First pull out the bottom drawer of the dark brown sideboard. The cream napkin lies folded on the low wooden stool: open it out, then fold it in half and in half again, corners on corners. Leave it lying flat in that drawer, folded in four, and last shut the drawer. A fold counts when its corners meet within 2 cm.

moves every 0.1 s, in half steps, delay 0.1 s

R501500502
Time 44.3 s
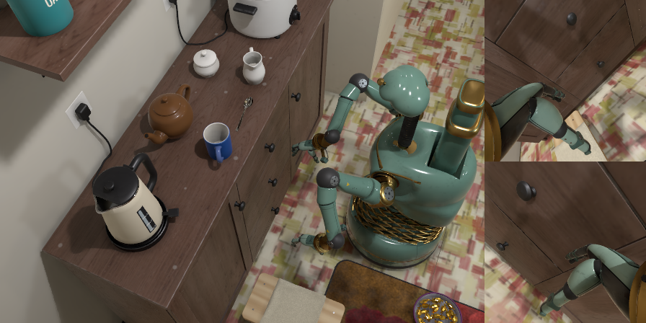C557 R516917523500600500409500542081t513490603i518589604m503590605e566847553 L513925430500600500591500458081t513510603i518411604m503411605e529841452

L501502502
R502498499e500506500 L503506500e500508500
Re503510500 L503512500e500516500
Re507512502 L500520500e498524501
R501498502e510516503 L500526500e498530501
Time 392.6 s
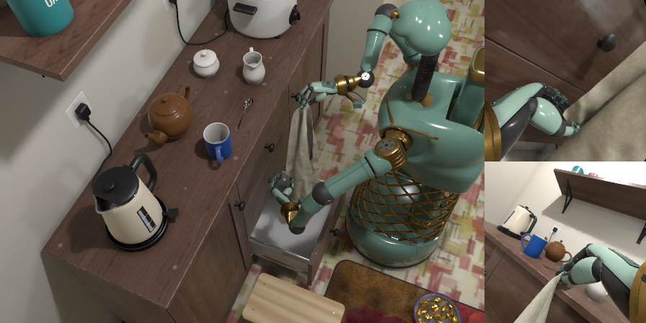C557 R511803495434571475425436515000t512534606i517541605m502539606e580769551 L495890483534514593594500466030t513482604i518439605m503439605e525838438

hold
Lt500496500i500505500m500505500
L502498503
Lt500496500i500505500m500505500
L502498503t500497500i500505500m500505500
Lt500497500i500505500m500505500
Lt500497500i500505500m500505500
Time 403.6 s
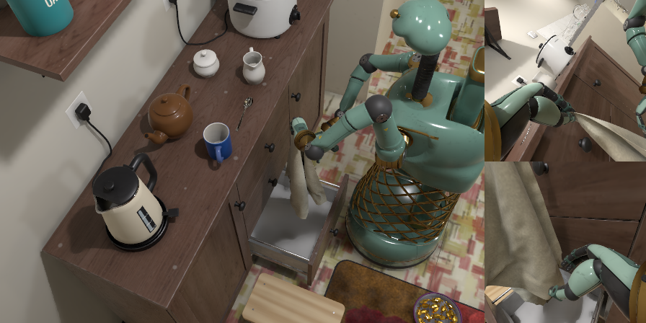C557 R521901509486565425402500518040t513513605i518566605m503566605e578843573 L505823486481590538523542412000t512466605i519458605m504462605e558759454

hold
hold
hold
hold
R500498500
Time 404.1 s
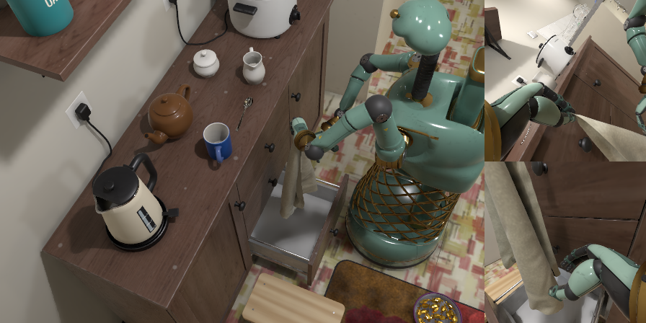C557 R521901509487564424402500517040t513513605i518566605m503566605e578844574 L505823486481590538523542412000t512466605i519458605m504462605e558759454

hold
hold
R502500499
hold
hold
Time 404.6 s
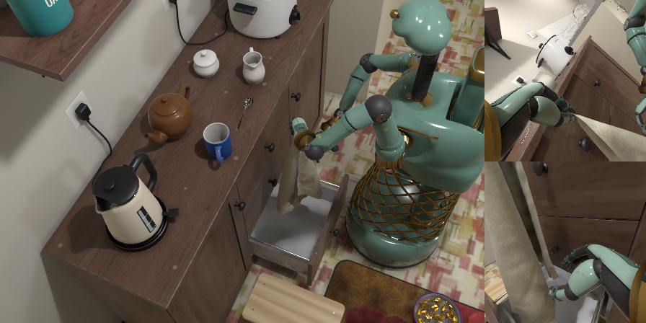C557 R521901509487564424402500517040t513513605i518566605m503566605e578844574 L505823486481590538523542412000t512466605i519458605m504462605e558759454

hold
hold
hold
hold
hold
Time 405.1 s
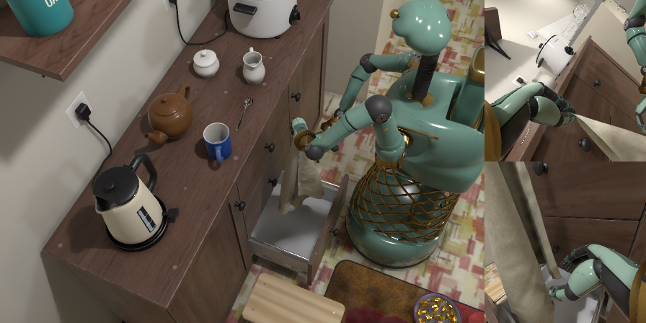C557 R521901509487564424402500517040t513513605i518566605m503566605e578844574 L505823486481590538523542412000t512466605i519458605m504462605e558759454

hold
hold
hold
hold
hold
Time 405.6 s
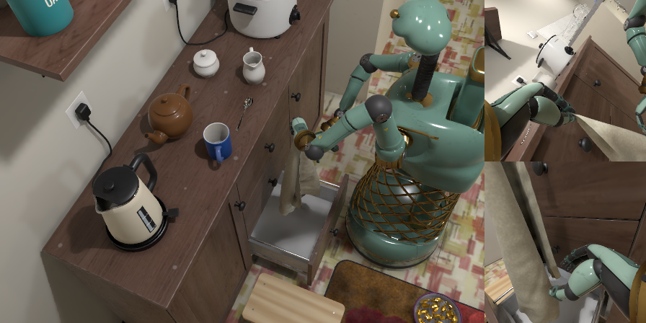C557 R521901509487564424402500517040t513513605i518566605m503566605e578844574 L505823486481590538523542412000t512466605i519458605m504462605e558759454

hold
hold
hold
hold
hold
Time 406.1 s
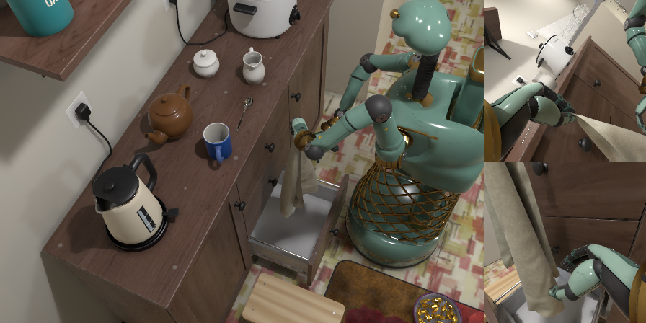C557 R521901509487564424402500517040t513513605i518566605m503566605e578844574 L505823486481590538523542412000t512466605i519458605m504462605e558759454

hold
hold
hold
hold
hold
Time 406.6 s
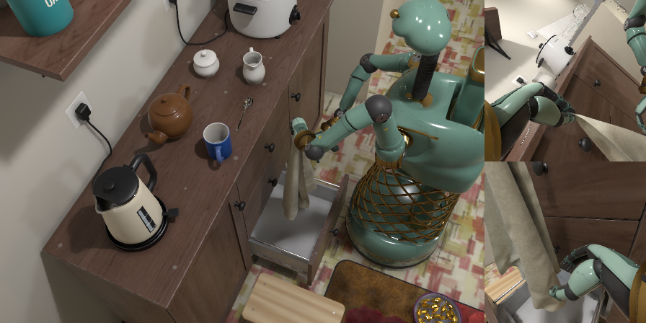C557 R521901509487564424402500517040t513513605i518566605m503566605e578844574 L505823486481590538523542412000t512466605i519458605m504462605e558759454

hold
hold
hold
hold
hold
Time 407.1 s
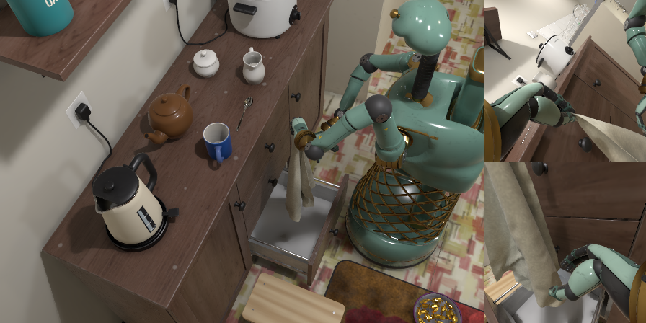C557 R521901509487564424402500517040t513513605i518566605m503566605e578844574 L505823486481590538523542412000t512466605i519458605m504462605e558759454

hold
hold
hold
hold
hold
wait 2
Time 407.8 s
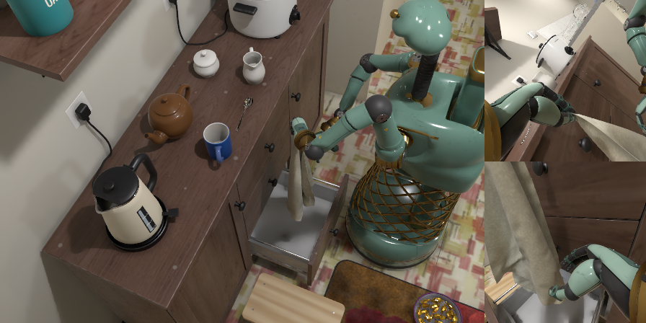C557 R521901509487564424402500517040t513513605i518566605m503566605e578844574 L505823486481590538523542412000t512466605i519458605m504462605e558759454

hold
hold
hold
hold
hold
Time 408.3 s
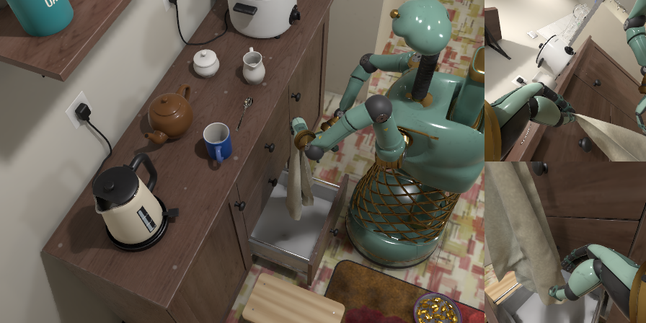C557 R521901509487564424402500517040t513513605i518566605m503566605e578844574 L505823486481590538523542412000t512466605i519458605m504462605e558759454

hold
hold
hold
hold
hold
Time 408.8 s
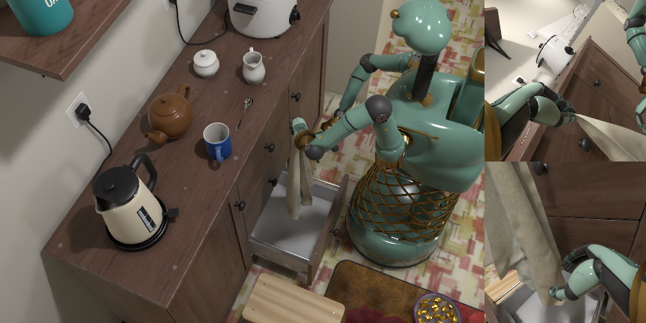C557 R521901509487564424402500517040t513513605i518566605m503566605e578844574 L505823486481590538523542412000t512466605i519458605m504462605e558759454

hold
hold
hold
hold
hold
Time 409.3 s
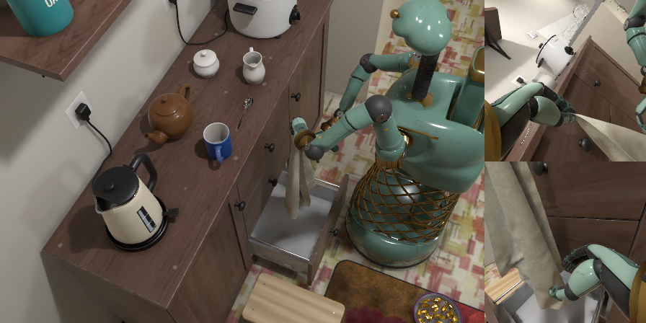C557 R521901509487564424402500517040t513513605i518566605m503566605e578844574 L505823486481590538523542412000t512466605i519458605m504462605e558759454

hold
hold
hold
hold
hold
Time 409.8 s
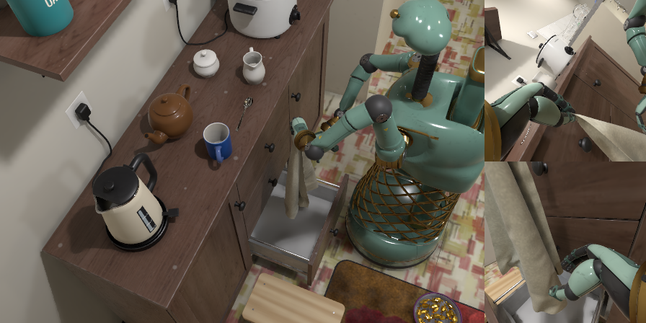C557 R521901509487564424402500517040t513513605i518566605m503566605e578844574 L505823486481590538523542412000t512466605i519458605m504462605e558759454

hold
hold
hold
hold
hold
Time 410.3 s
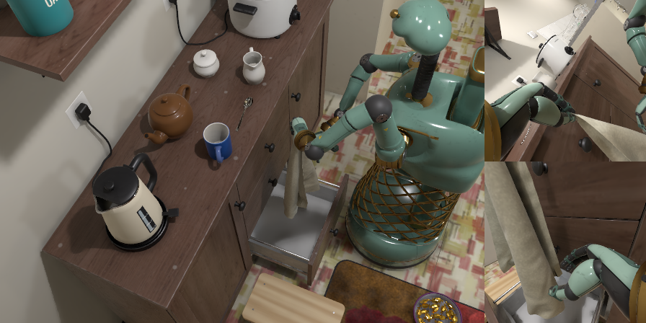C557 R521901509487564424402500517040t513513605i518566605m503566605e578844574 L505823486481590538523542412000t512466605i519458605m504462605e558759454

hold
hold
hold
hold
hold
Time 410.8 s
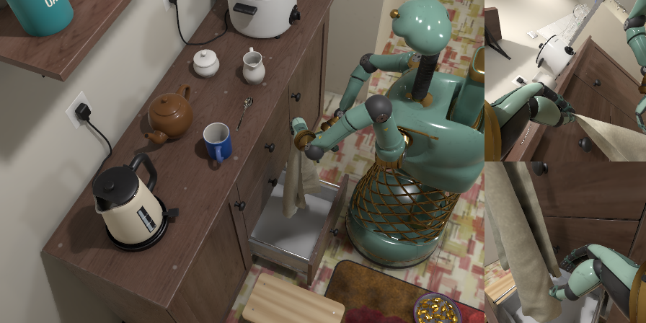C557 R521901509487564424402500517040t513513605i518566605m503566605e578844574 L505823486481590538523542412000t512466605i519458605m504462605e558759454

hold
hold
hold
hold
hold
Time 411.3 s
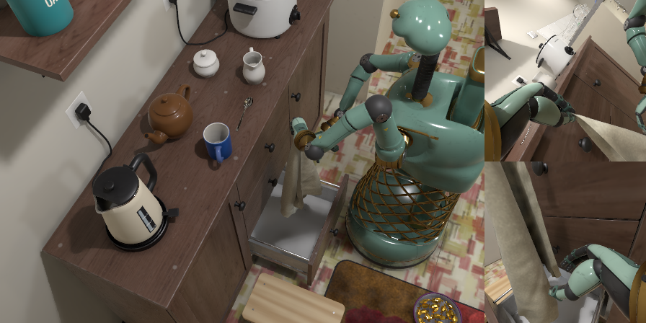C557 R521901509487564424402500517040t513513605i518566605m503566605e578844574 L505823486481590538523542412000t512466605i519458605m504462605e558759454

hold
hold
hold
hold
hold
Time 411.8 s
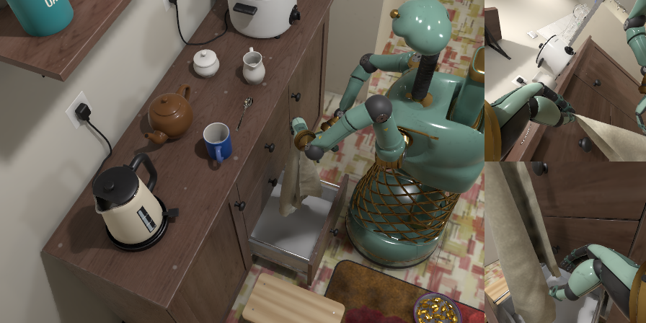C557 R521901509487564424402500517040t513513605i518566605m503566605e578844574 L505823486481590538523542412000t512466605i519458605m504462605e558759454

hold
hold
hold
hold
hold
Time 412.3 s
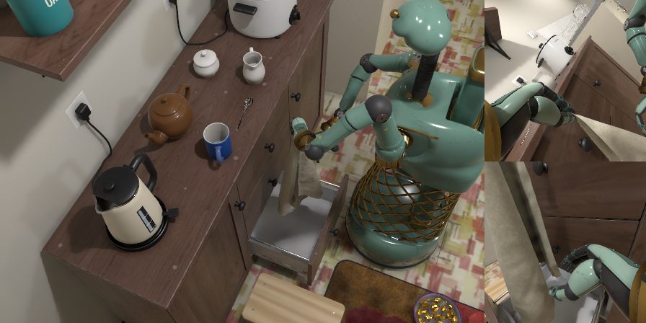C557 R521901509487564424402500517040t513513605i518566605m503566605e578844574 L505823486481590538523542412000t512466605i519458605m504462605e558759454

hold
hold
hold
R509498508503508500500 L500506497499496498500
R517498515504518499500 L495514494498490497500e487504516
R525500521504526499500 L493524491496486495500e480508529
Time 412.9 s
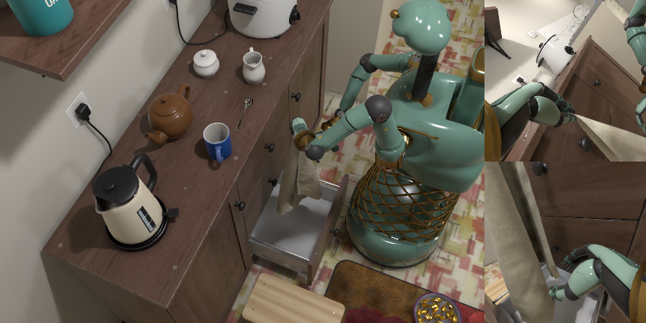C557 R521901510485565425402500520040t513513605i518566605m503566605e578843574 L505823485481591538525542412000t512466605i519458605m504462605e557759454

R531500526504530499500 L489530489496482495500e477510536
R534500530505532496500e526512513 L484536487495478494500e471514538
R532500528505532496500 L483540485494476492500e470518539
R529500523506528498500 L482542484491474492500e470520539
R522500518506522498500 L481544482491474492500e470520529
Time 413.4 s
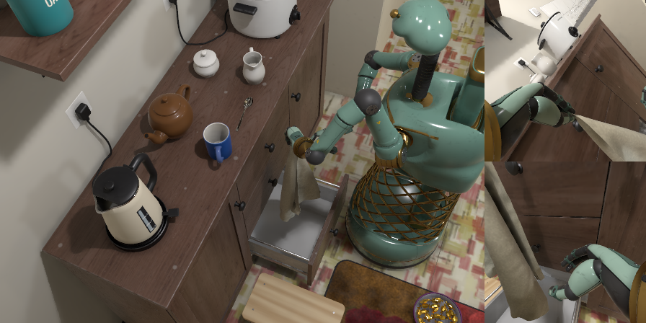C557 R528901517467569435411501546040t513513605i518566605m503566605e584845578 L501832482480593531542536417000t512466605i519458605m504462605e551762463

R516500513504516499500 L481544482494474492500
R511500507502510499500 L481544482494472492500
R505500503 L482544484493472491500
L482542484493474491500
L482536484495474494500
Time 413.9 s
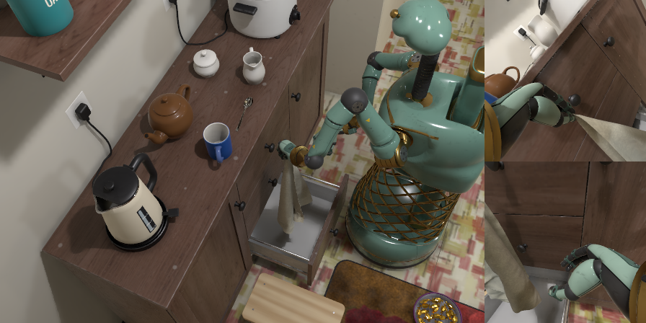C557 R532901521460571442418500557040t513513605i518566605m503566605e586846578 L495845477482597519565526428000t513466605i519458605m504462605e544767468

L484530487496470495500
L491518492499468498500
L496506495500468500500e505502516
L499502496503466500500
L499502498504466502500
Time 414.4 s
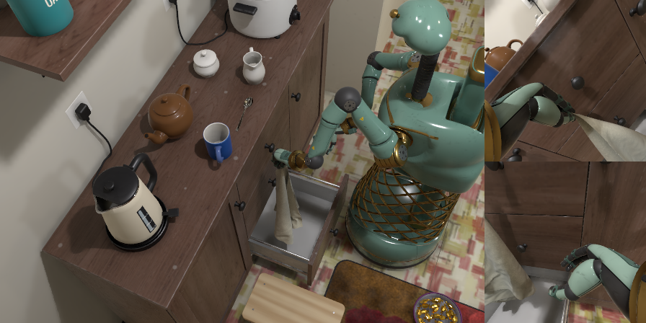C557 R532901521460571442418500557040t513513605i518566605m503566605e586846578 L491852473482598512583522449000t513466605i519458605m504462605e542770472

L499504498504468502500
L498504497503468500500e510506523
L498502497503466500500e511502517
L498502497504466502500e511500514
L499502498504466502500i498508497
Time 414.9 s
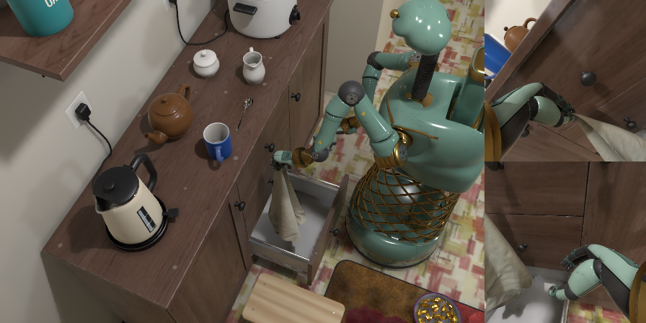C557 R532901521460571442418500557040t513513605i518566605m503566605e586846578 L490853473478597509595523478000t513466605i519458605m504462605e545771478

L499502498504466502500e510504520
L499500498504468502500
L499500498503476500500
L499500498502488499500e497496490
Le487484457
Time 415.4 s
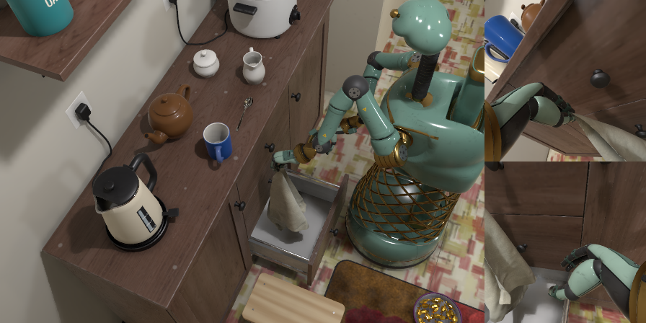C557 R532901521460571442418500557040t513513605i518566605m503566605e586846578 L489853472475597505597525507000t513466605i518458606m504462605e548772483

Le482484448
Le481486446
Le481490444
Le483494442
Le481500441
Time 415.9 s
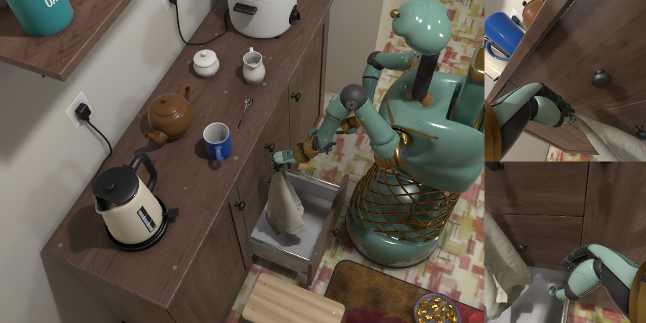C557 R532901521460571442418500557040t513513605i518566605m503566605e586846578 L489853472475597506597524509000t513466605i518458606m504462605e544767470

Le479504438
Le479508435
Le480514432
Le478522431
L502500499501500502500e478528431
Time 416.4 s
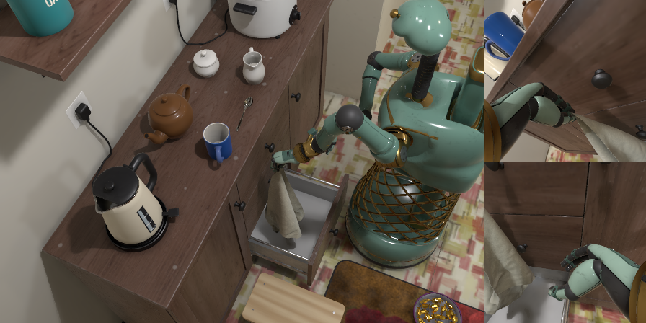C557 R532901521460571442418500557040t513513605i518566605m503566605e586846578 L489853472475597505597524509000t513466605i518458606m504462605e540768452

Le478536431
L503500500e481544431
L503498500500494500500e482544451
L502500499501480502500e483524491
L500500500503470500500
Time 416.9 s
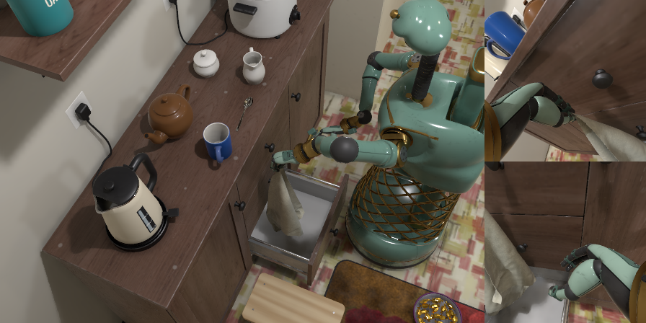C557 R532901520460571442418500557040t513513605i518566605m503566605e586846578 L489853472475597506596524511000t513466605i518458606m504462605e535777434

L500500503503468500500
L501496502504468502500
L504492502506468501500
L510486510506468501500
L520476520507472502500
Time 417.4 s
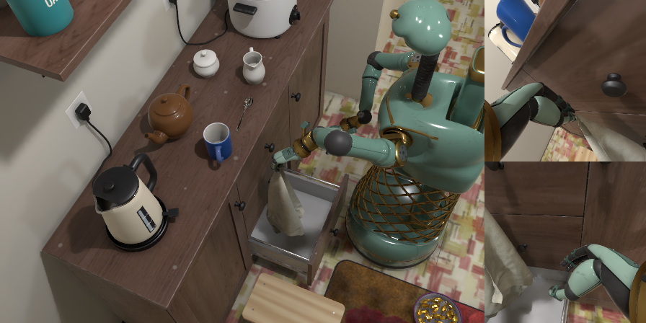C557 R532901521460571442418500557040t513513605i518566605m503566605e586846578 L489853472474596501589524539000t513466605i518457606m504462605e532777442

R503500500 L528468526508476501500
L532464528508478501500
L532464528508478501500
L531464526507478499500
L531464526507478499500
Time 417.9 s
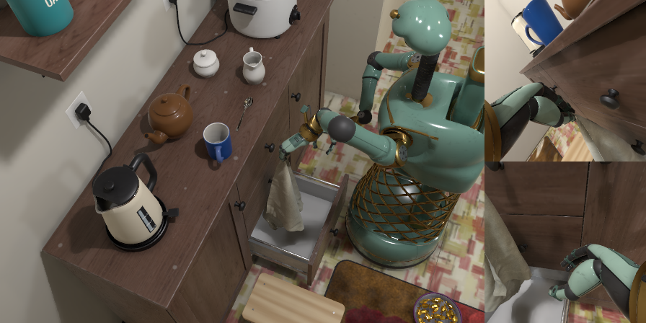C557 R532901521460571442418500557040t513513605i518566605m503566605e586846578 L496844478472596502577521561000t513465605i518457606m504462605e535772450

L531466526508478501500
L530468525508480501500
L527472522507482499500
L522476518504486499500
L517480515503488500500
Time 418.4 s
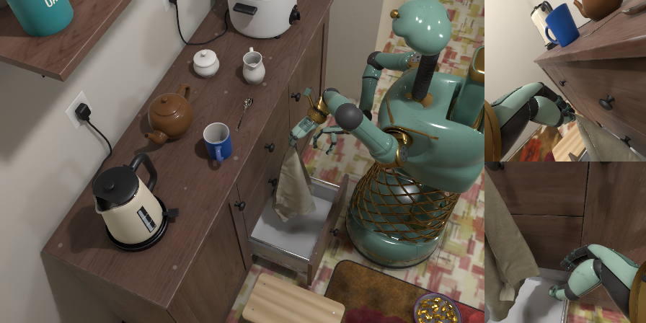C557 R532901521460571442418500557040t513513605i518566605m503566605e586846578 L503835485471596503563517576000t513465605i518457606m504463605e540768456

L514484512503490500500
L511490507503492500500
L508494504503496500500
hold
hold
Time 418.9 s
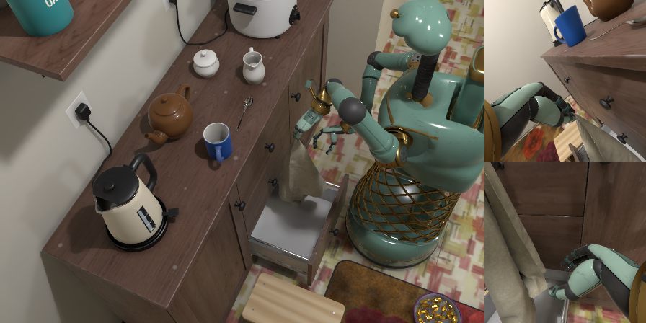C557 R532901521460571442418500557040t513513605i518566605m503566605e586846578 L507831488471596503557515581000t513465605i518457606m504463605e542767459

hold
hold
hold
L500500497
hold
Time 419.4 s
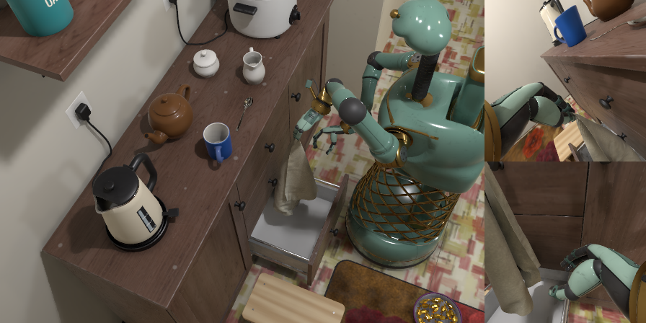C557 R532901521460571442418500557040t513513605i518566605m503566605e586846578 L507831488471596503557514581000t513465605i518457606m504463605e542767459

hold
hold
hold
hold
hold
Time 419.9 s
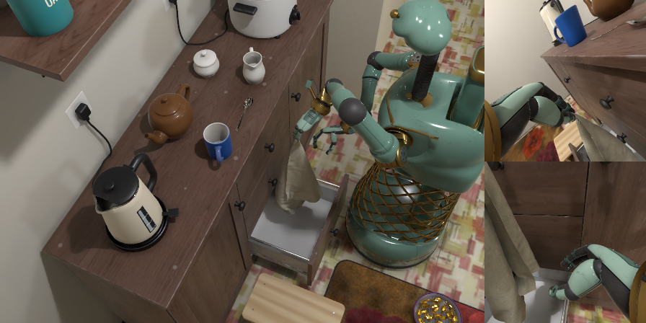C557 R532901521460571442418500557040t513513605i518566605m503566605e586846578 L506831488471596503557514581000t513465605i518457606m504463605e542767458

hold
hold
hold
hold
hold
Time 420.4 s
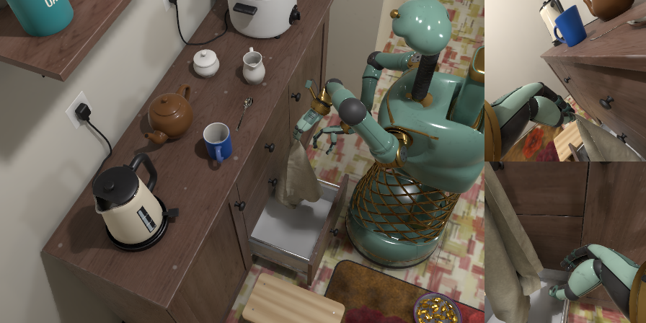C557 R532901521460571442418500557040t513513605i518566605m503566605e586846578 L506831488471596503557514581000t513465605i518457606m504463605e542767458

hold
hold
hold
hold
hold
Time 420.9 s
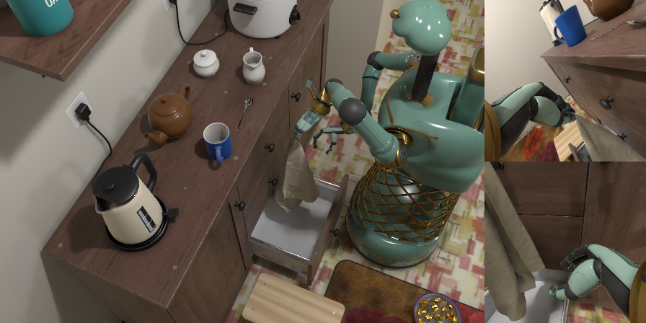C557 R532901521460571442418500557040t513513605i518566605m503566605e586846578 L506831488471596503557514581000t513465605i518457606m504463605e542767458

hold
hold
hold
hold
hold
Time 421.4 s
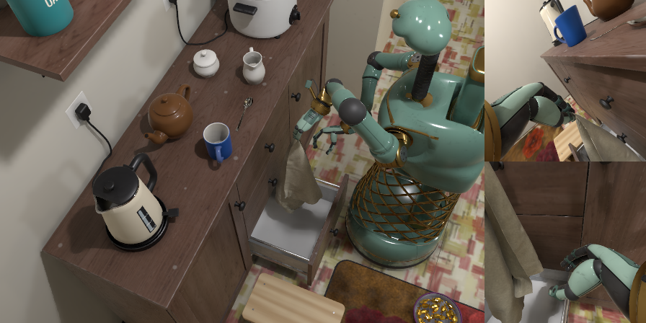C557 R532901521460571442418500557040t513513605i518566605m503566605e586846578 L506831488471596503557514581000t513465605i518457606m504463605e542767458

hold
hold
hold
hold
hold
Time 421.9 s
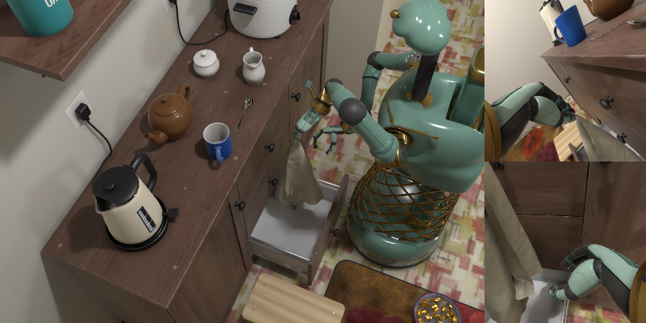C557 R532901521460571442418500557040t513513605i518566605m503566605e586846578 L506831488471596503557514581000t513465605i518457606m504463605e542767458

hold
hold
hold
hold
hold
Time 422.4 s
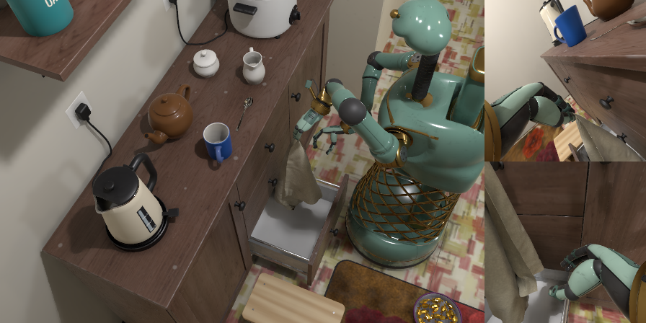C557 R532901521460571442418500557040t513513605i518566605m503566605e586846578 L506831488471596503557514581000t513465605i518457606m504463605e542767458

hold
hold
hold
hold
hold
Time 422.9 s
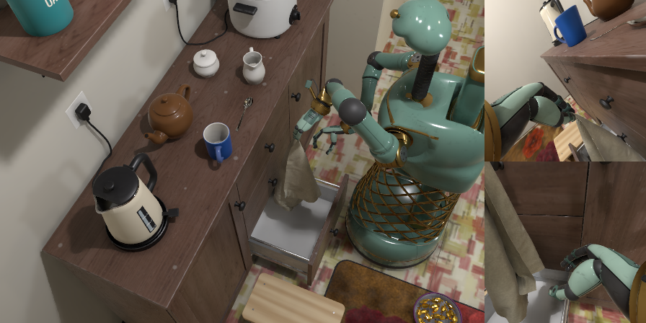C557 R532901521460571442418500557040t513513605i518566605m503566605e586846578 L506831488471596503557514581000t513465605i518457606m504463605e542767458

hold
hold
hold
hold
hold
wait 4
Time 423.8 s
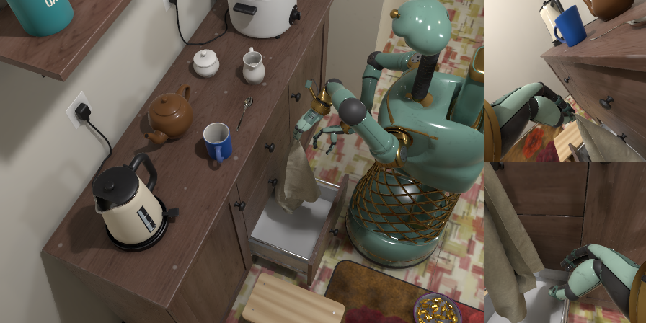C557 R532901521460571442418500557040t513513605i518566605m503566605e586846578 L506831488471596503557514581000t513465605i518457606m504463605e542767458

hold
hold
hold
hold
hold
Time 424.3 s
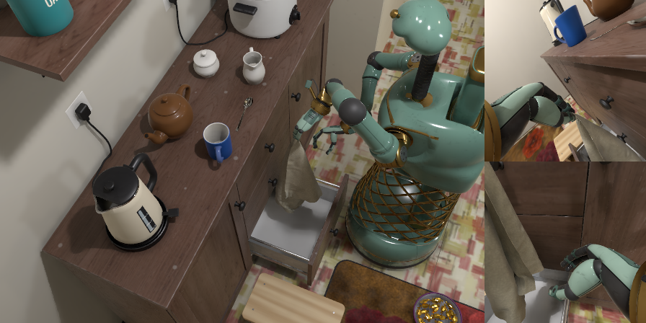C557 R532901521460571442418500557040t513513605i518566605m503566605e586846578 L506831488471596503557514581000t513465605i518457606m504463605e542767458

hold
hold
hold
hold
hold
